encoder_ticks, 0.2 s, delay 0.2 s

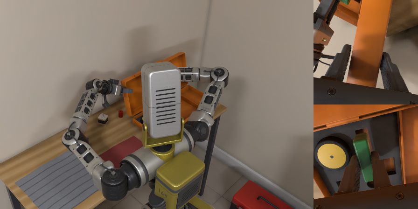R joints -34 118 38 113 111 -81 36, 386 -318 73, 0 0 -100, 4 -100 0, 18. L joints 85 -2 -65 59 -69 58 -26, 499 -210 175, -6 -88 -46, 97 6 -25, 46. Torso joints 229. Base. Camera -605 719 1208, 55 -57 -61, -69 -72 6
1656,3392,2477,3330,3312,1125,2453,18,3018,2029,1303,2723,1268,2710,1753,46,229,0,0,2048

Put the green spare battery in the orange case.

1645,3391,2471,3338,3300,1142,2459,12,3018,2029,1303,2723,1268,2709,1753,46,229,0,0,2048
